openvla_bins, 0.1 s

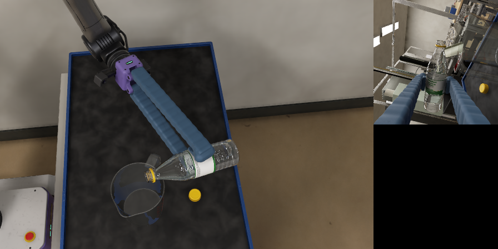R 24 77 844, 60 72 -35, -16 53 83, 59. Camera 1897, 2 -50 -87

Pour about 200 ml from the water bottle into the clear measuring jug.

129 127 126 132 134 126 66
